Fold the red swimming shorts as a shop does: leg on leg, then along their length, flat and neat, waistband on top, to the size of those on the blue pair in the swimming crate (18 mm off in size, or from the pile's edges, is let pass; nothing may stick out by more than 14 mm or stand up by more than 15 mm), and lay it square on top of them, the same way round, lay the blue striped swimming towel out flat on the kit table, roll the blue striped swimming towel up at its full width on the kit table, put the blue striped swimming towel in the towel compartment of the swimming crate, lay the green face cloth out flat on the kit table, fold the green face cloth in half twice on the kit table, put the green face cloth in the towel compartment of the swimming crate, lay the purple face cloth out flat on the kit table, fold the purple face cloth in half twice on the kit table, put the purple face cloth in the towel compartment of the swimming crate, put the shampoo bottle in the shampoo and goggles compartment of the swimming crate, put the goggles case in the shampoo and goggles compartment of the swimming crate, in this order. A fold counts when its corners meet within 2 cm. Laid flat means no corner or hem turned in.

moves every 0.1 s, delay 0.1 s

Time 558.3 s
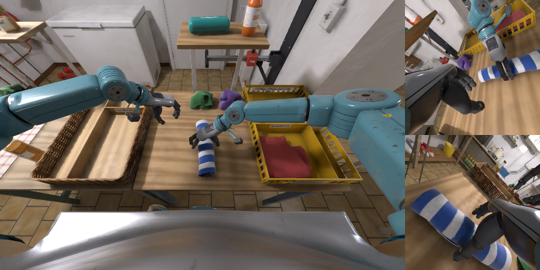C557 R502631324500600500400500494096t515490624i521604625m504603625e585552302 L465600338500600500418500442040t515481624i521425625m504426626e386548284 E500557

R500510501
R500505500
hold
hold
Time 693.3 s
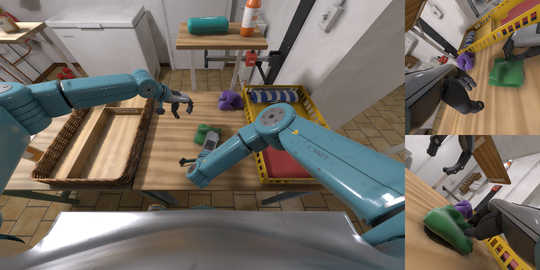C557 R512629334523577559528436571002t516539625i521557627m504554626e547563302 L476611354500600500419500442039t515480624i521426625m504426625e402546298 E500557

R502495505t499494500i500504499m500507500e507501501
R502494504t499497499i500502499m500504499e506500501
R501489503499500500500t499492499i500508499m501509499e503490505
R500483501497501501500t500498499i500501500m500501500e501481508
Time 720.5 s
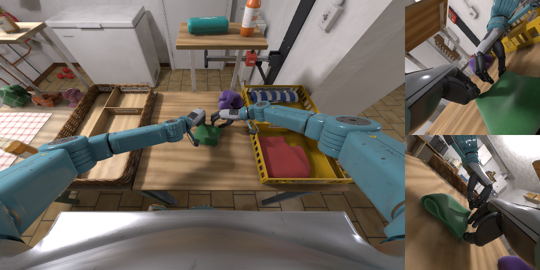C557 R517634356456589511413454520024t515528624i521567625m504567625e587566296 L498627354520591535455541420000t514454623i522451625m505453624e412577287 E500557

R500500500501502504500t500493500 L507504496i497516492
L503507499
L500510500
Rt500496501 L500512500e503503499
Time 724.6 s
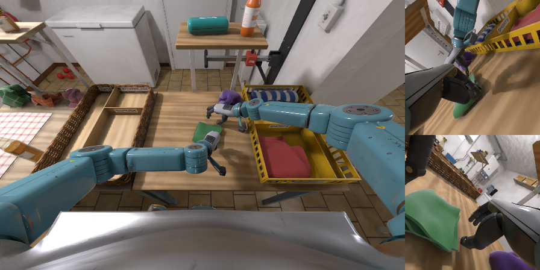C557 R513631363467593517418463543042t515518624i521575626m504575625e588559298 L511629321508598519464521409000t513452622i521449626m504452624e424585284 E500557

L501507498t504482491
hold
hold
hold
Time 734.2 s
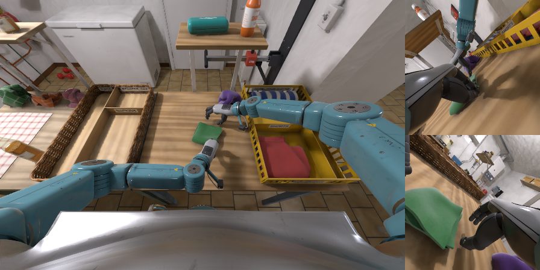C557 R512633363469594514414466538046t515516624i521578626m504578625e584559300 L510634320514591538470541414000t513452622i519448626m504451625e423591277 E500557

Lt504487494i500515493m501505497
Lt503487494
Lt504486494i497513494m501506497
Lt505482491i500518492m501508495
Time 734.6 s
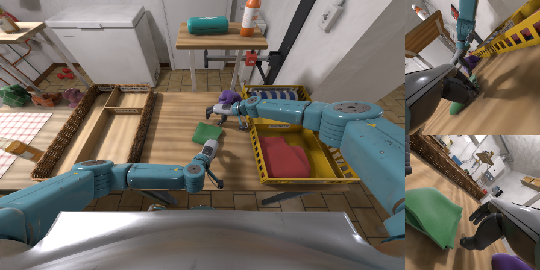C557 R512633363469594514414466538046t515516624i521578626m504578625e584559300 L510634320514591538470541414000t512452622i518448626m504450625e423591277 E500557

R502498498500499501500t500501500i500499500 L500496500
R507494493501495502500t500505500i500497500m500499500 L499484501498502501500t505483492i500518492m500508496
R511491488501492503500t500504500i500496500m500497500 L499474504496502502500t504482491i498517492m500508496e495488515
R511492487501491503500i500498500m500499500 L499475506496502502500e496486516
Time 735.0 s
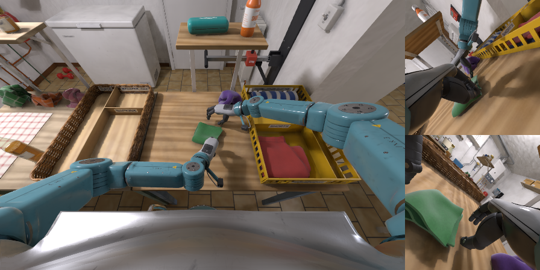C557 R514631361467593513413464534043t515519624i521576626m504577625e586559299 L510629320513592537468539414000t514451622i522451625m504451625e422590277 E500557

R508495487501490503500t500499500i500499500 L498482510496502501500t504486494i497512494m501506497
R505497488501489504500t500503500i500497500m500495500 L494491517t504484492i498514493m500507496
R504499489500487504500m500499500 L491498527t505485493
R503500492500487504500t500501500i500499500 L487501538i501514494
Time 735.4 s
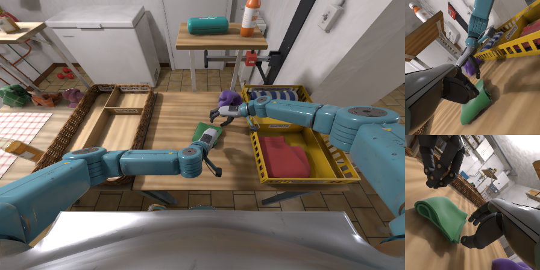C557 R517629355460591508410459517036t515521624i521572626m504573625e589560297 L508623327513594532466535413000t512451621i521452624m503450625e420584284 E500557

R501502494500489503500t500503500i500497500m500496500 L485501545i499513494e491484513
R500504497500493502500t500503499i500497499m500498499 L484502548i499512494
R500507499t500501500i500499500m500499500 L486502545t506486494
R500509500i500499500m500500501 L489502536
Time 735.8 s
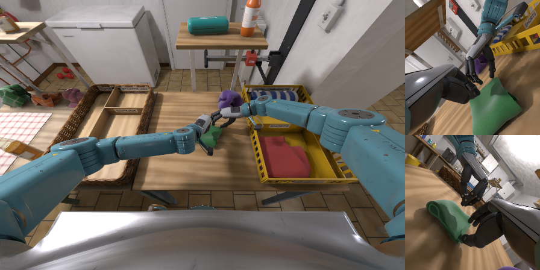C557 R518630353456590503411456507031t515524624i521569625m504572625e586562298 L502624344513594532466535413000t513450621i523454624m503450625e417579287 E500557

R500508500t500504499i500497499m500498500 L493504525i496508496
Rt500501500i500499500m500497500 L497508514i496506497
Rt500503500i500498500m500499500 L499512506i496507497
Rt500498501i500502501 L500516502i497509496
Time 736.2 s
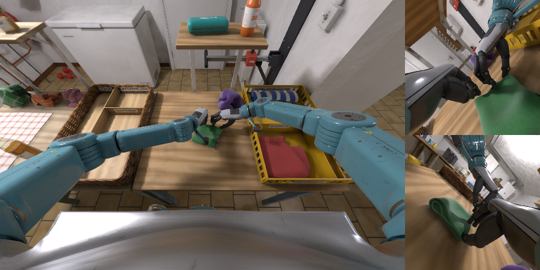C557 R518632353456590503411456507029t515525624i521568625m504570625e584564298 L500626354513594532466535413000t514449621i523455624m503450625e418577289 E500557

Rt500499500i500501500m500499500 L500516502t504489495i497509496m502507497e505503499
L500513501t504491496i498508496m502506497
L500509500t504484492i496515492m502511495
L500507499i497516492
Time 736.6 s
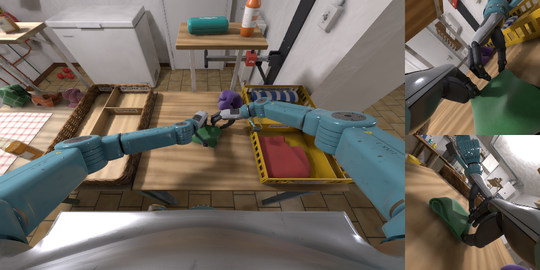C557 R518632353456590503410456508030t515525624i521569625m504569625e584564298 L500632355513594532466535413000t514449621i522454624m504449625e419579289 E500557

L500505500i496515493
Lt503483491
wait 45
R500501500
R500502500 L500502500
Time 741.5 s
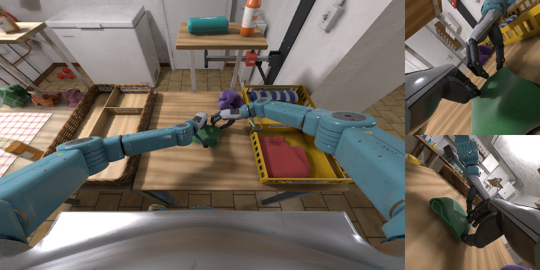C557 R518632354456590503410456508030t515525624i521569625m504569625e584564298 L500634355513594532466535413000t514451622i522455624m508450626e420580288 E500557

hold
hold
L499501501
L497501501
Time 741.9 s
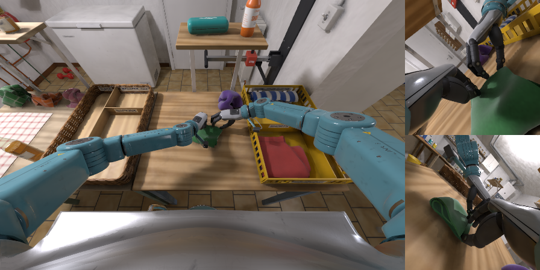C557 R518633353456590503410456507029t515525624i521569625m504569625e584564298 L500634355513594532466535413000t514451622i522455624m508450626e420580288 E500557

L496501501
L496501501
L496501502500500501500
L495501502
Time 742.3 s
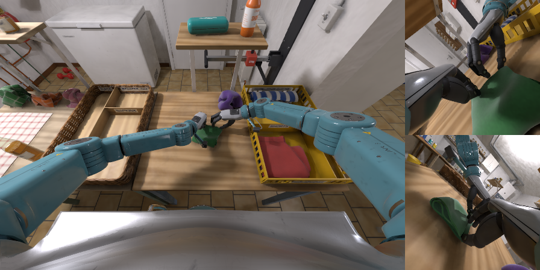C557 R518633353456590503410456507029t515525624i521569625m504569625e584564298 L499634355513594532466535413000t514451622i522455624m508449626e419580288 E500557

L495501502
L496501502
L496501502
hold
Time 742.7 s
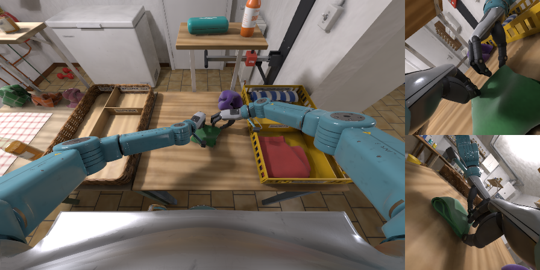C557 R518633353456590503410456508029t515525624i521569625m504569625e584564298 L497634355513594532466535413000t514451622i522455624m508449626e418579288 E500557

hold
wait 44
R501497502
R501493503500501500500
R499493507500505500500
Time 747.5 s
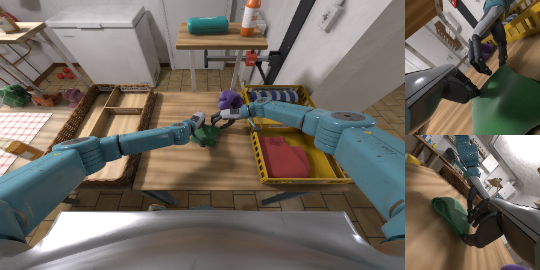C557 R518632354456590503411456508029t515525624i521569625m504569625e584564298 L497634355513594532466535413000t514451622i522455624m508449626e418579288 E500557

R496494509500508500500
R496496507500507500500
hold
hold
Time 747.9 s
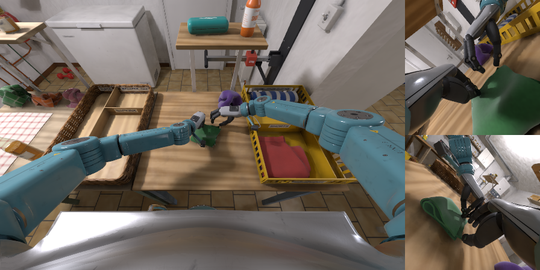C557 R517630357457590507411456516030t515525624i521569625m504569625e586563298 L497634355513594532466535413000t514451622i522455624m508449626e418579288 E500557

hold
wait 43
R496501499501500501500
R493503497
R494505497500500501500
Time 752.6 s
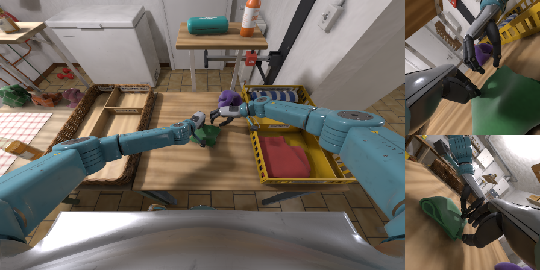C557 R516630356456589508412455515030t515525624i521569625m504569625e586563297 L497634355513594532466535413000t514451622i522455624m508449626e418579288 E500557

R498506499
R500508500
R500508500
R500507500
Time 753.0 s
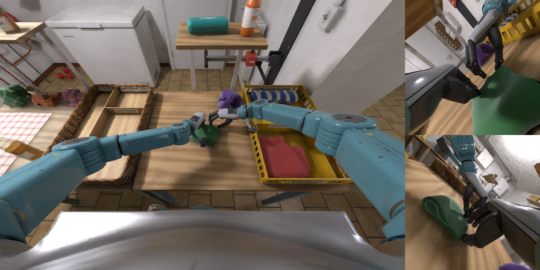C557 R515633356455589507412455515030t515525624i521569625m504569625e585565297 L497634355513594532466535413000t514451622i522455624m508449626e418579288 E500557

R500505500
R500504500
Rt500499501
hold
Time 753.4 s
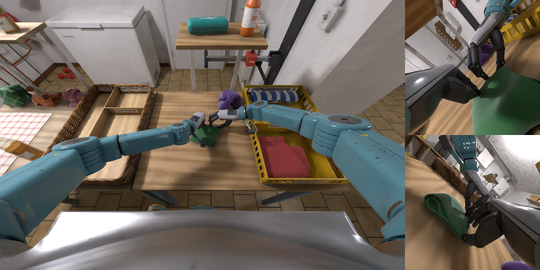C557 R515634356456589508412455515028t516526624i521569625m504569625e583566297 L497634355513594532466535413000t514451622i522455624m508449626e418579288 E500557

Rt500503500i500497500m500498500 L498501501
Rt500507498i500494499m500496499 L497501501
Rt500504499i500496499 L497501501
Rt500501500 L497501501
Rt500498501i500501500 L496501502
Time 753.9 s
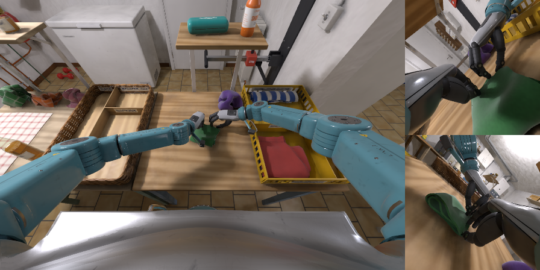C557 R515635356456589508412455515018t516532623i521564624m504566625e583566297 L496634355513594532466535413000t514451622i522455624m508449626e417579288 E500557

Rt500497501i500501501 L496501502
Rm500500501 L496501502
L496501501
L496501501
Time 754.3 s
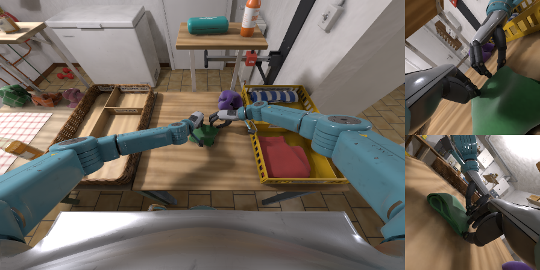C557 R515635356455589508412455515021t515530624i521566625m504566625e583566297 L495634356513594532466535413000t514451622i522455624m508449626e417579288 E500557

Rm500499500
L498501501
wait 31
R502495502
R504491503t500498500m500501500
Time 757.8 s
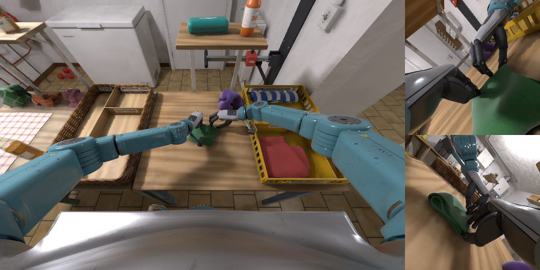C557 R515635356455589508412455515021t515529624i521566625m504565625e583566297 L494634356513594532466535413000t514451622i522455624m508449626e416579287 E500557

R506491503i500501500m500502500 L499501501
R507494502t500499500i500501500m500501500
R507497498500501499500
R508499495500502498500t500501500i500499500m500499500
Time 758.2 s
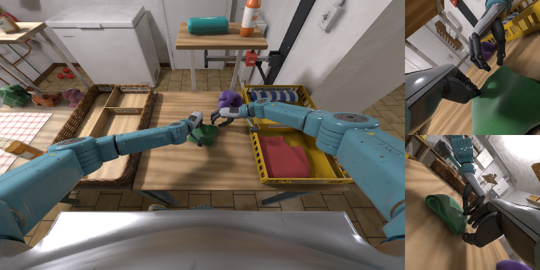C557 R517631357456589508412455516024t515528624i521566625m504566625e587564297 L494634356513594532466535413000t514451622i522455624m508449626e416579287 E500557

R508501493500503498500t500502500i500498500
R506501491499504498500t500501500m500498500
R501502488499503497500t500501500m500499500
R497502487499503497500t500505499i500496499m500498499
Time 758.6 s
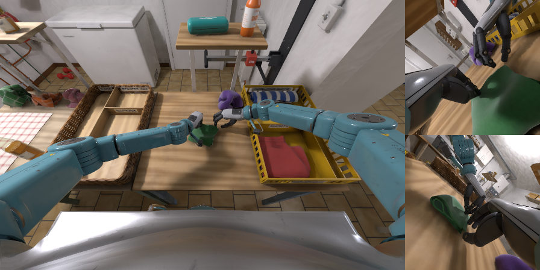C557 R520632353459591509411458520021t515529624i521565625m504565625e593562295 L494634356513594532466535413000t514451622i522455624m508449626e416579287 E500557

R495503488499502497500t500499500i499500500m500499500
R495502490499502497500t500503500i500498500m500498500
R495501494t500499501i500500501m500499501
R495500499t500502500i500499500m500499500
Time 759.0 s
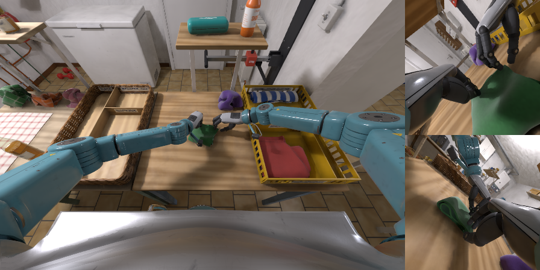C557 R519633348463593509410462523017t515531624i521563625m504563625e596560294 L494634356513594532466535413000t514451622i522455624m508449626e416579287 E500557

R495501502t500500501i500501500m500501500
R495500502
R496500502t500499500
R496500503
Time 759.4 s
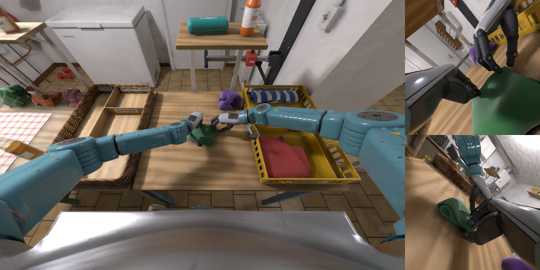C557 R517633349463593509410462524017t515531625i521563625m504563625e594560295 L494634356513594532466535413000t514451622i522455624m508449626e416579287 E500557

R495500503
R495500502m500499500
R496500502
R497500502
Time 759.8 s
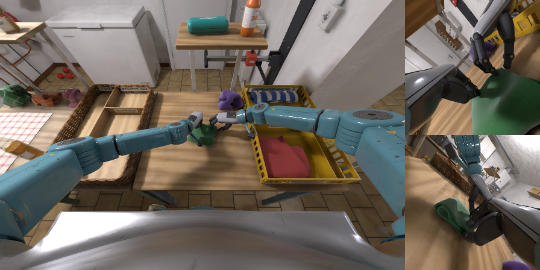C557 R515633350463593509410462523018t515530624i521564625m504564625e593560296 L494634356513594532466535413000t514451622i522455624m508449626e416579287 E500557

R498500502
hold
hold
hold
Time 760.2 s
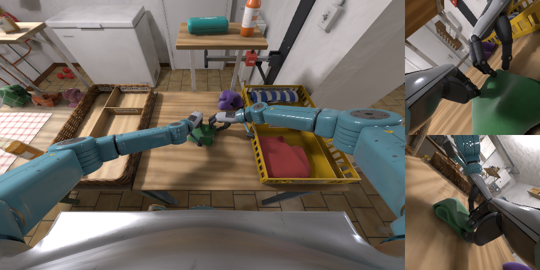C557 R514633350463593509410462523018t515530624i521564625m504563625e592560296 L494634356513594532466535413000t514451622i522455624m508449626e416579287 E500557

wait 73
R500500500500495500500
R500500500501491501500
R500500500501489502500
R500501499500489502500
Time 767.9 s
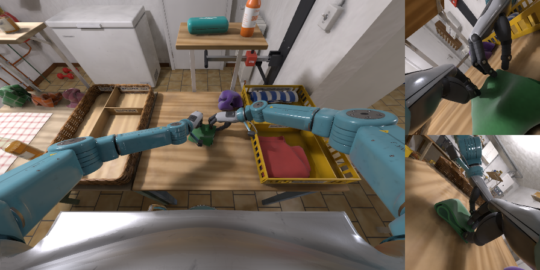C557 R514633350462592507409461515018t515530624i521564625m504563625e590561297 L494634356513594532466535413000t514451622i522455624m508449626e416579287 E500557

R499500500499493496500
R498501500499497490500
R497501501499499487500
R497502500498500487500
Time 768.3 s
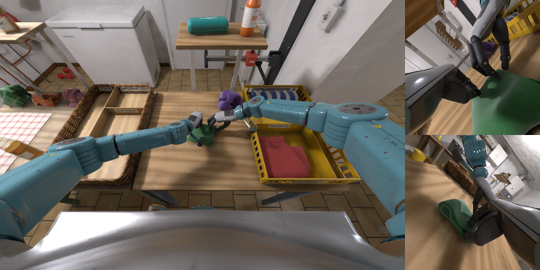C557 R514633350469595503405469508018t515530624i521564625m504563625e586559299 L494634356513594532466535413000t514451622i522455624m508449626e416579287 E500557

R497502501498500487500
R497502501499500487500
R497502500499500487500i500499500
R498502500499500488500m500501500
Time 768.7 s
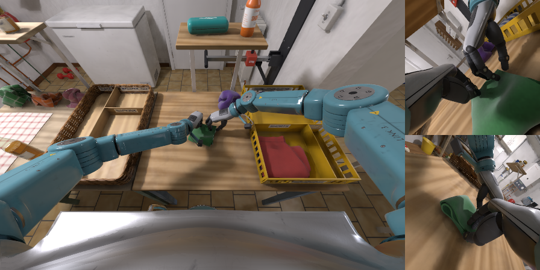C557 R513634350487599501401487508018t515530624i521563625m504563625e581551304 L494634356513594532466535413000t514451622i522455624m508449626e416579287 E500557

R499501500499500492500
R500501500 L499500501500501499500
R501502500500500499500 L500496500499504494500
L500491499498507488500
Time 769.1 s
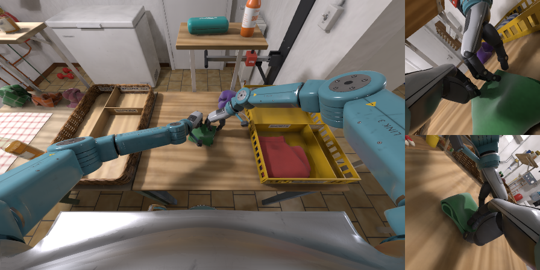C557 R513634350497600500400497508018t515530624i521563625m504563625e576546307 L494634356514594532465535413000t514451622i522455624m508449626e416579287 E500557

R500501500 L501488499498508485500
L501488499498508486500
L501492499499506491500
Rm500501501
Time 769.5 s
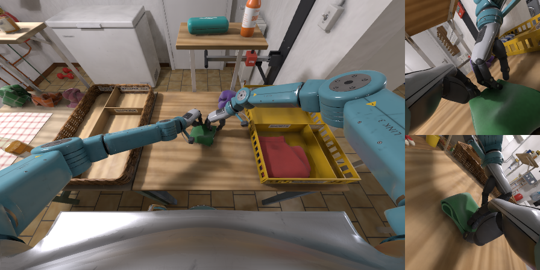C557 R513634350497600500400497508018t515530624i521563625m504563625e576546307 L495629355535590527463540416000t514451622i522455624m508449626e409577286 E500557

hold
hold
Lt502495498i498502498m497504497
hold
Lt502496498
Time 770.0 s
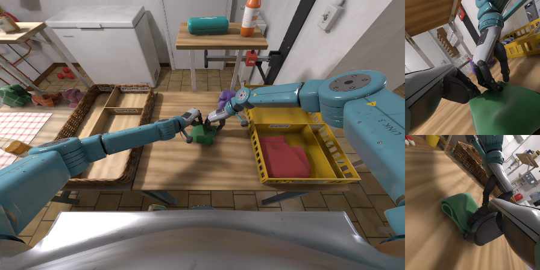C557 R513634350497600500400497508018t515530624i521563625m504563625e576546307 L495629355537589526462540417000t513451622i521454624m505449626e408577285 E500557

Lt505483492i498512494m500510495
L501502500t505483492m501510495
Ri500499500 L502505499
L502506499500499502500t504486493i498510495m501509496
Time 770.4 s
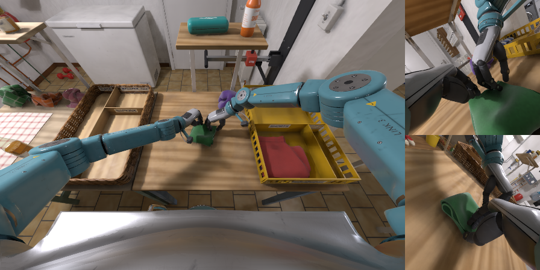C557 R513634350497600500400497508018t515530624i521563625m504563625e576546307 L496629355537589526462540417000t513449621i522455623m504449625e409577285 E500557

L500506500501497505500t504486493
L498505501502497506500t505484492i497515493m501512495
L497505501502497506500i499515493e503499503
L497504501501497506500e503498504
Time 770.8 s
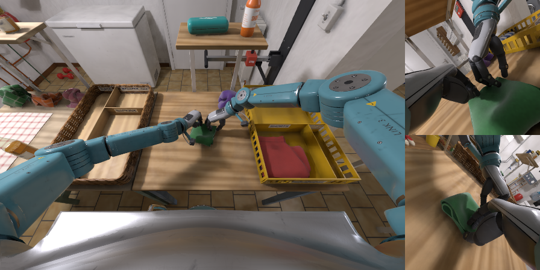C557 R513634350497600500400497508018t515530624i521563626m504563625e576546307 L495632355530591529463539416000t513450622i521455624m505449626e410579285 E500557

L497503502501497506500
L496502502501498505500
L495501502
L495501502
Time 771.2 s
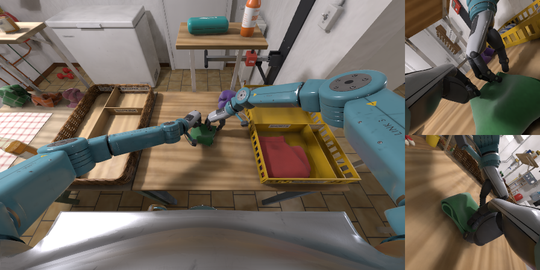C557 R513634350497600500400497508018t515530624i521563626m504563625e576546307 L493633356522592531463538415000t513451622i521456624m507449627e412578286 E500557

L496501503
Ri500498499 L497501502
L497501502
L498502501
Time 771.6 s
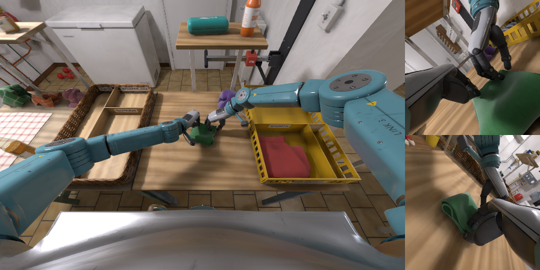C557 R513634350497600500400497508018t515530624i521563625m504563625e576546307 L492633356522592531463538415000t513451622i521456624m507449627e411578286 E500557

L499503500
Ri500499500 L500503500
L500503500
L500503500
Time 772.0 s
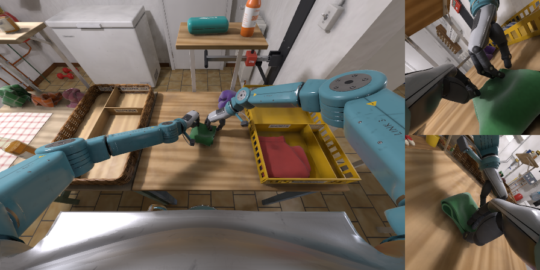C557 R513634350497600500400497508018t515530624i521563625m504563625e576546307 L491634357522592531463538415000t513451622i521456624m507449627e411578286 E500557

hold
hold
hold
hold
hold
hold
hold
hold
Ri500499500
hold
hold
hold
hold
hold
hold
hold
hold
Rm500501500
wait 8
Ri500500499
hold
Rm500500501
Rt500502500m500499500
Rt500506499i500497500
Rt501511497i500494499m500497499
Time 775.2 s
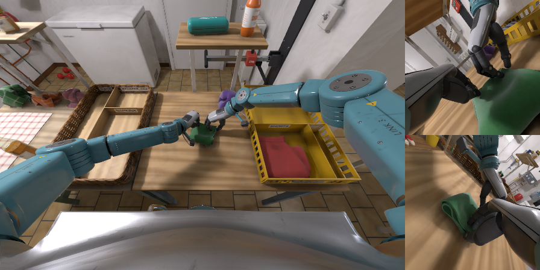C557 R513634350497600500400497508017t515531624i521563625m504563625e577546307 L491634357522592531463538415000t513451622i521456624m507449627e411578286 E500557

Ri500493499m500497499
Rt500504499i500496499
Rt500500501i500498500
Rt499498501i499499500
hold
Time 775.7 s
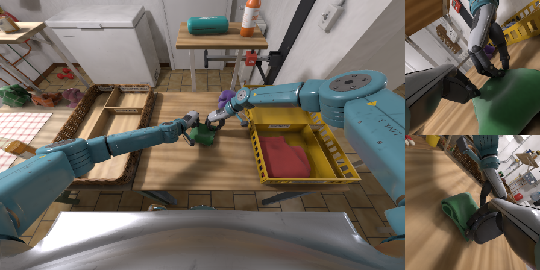C557 R513634350497600500400497508008t516537623i521560625m504561624e576546307 L491634357522592531463538415000t513451622i521456624m507449627e411578286 E500557

Rt500499500i500499500
Rt500499500
Ri500501500
Rt500499500m500500501
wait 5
Rt500499500
hold
L499502500
L498502501
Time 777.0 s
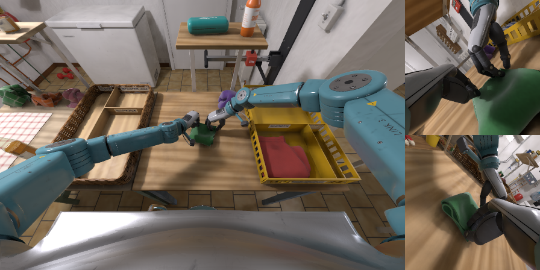C557 R513634350497600500400497508012t515533624i521560625m504560625e576546307 L491634357522592531463538415000t513451622i521456624m507449627e411578286 E500557

L497501501
L496501501
L496501501
L497501501
